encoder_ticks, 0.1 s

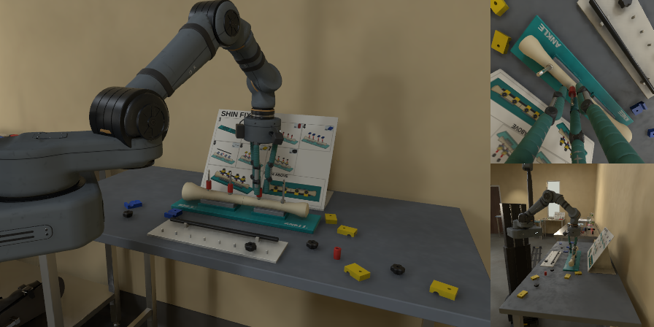R joints 2 -31 45 84 -15 60 -119, 593 203 936, -1 0 -100, -75 -66 0, 24. Torso joints 799. Base. Camera 109 -679 1273, 43 87 -26, 90 -44 2
2074,1693,2565,3003,1873,2725,699,24,799,0,0,2048

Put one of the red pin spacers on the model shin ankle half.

2074,1694,2566,3002,1873,2726,699,35,799,0,0,2048
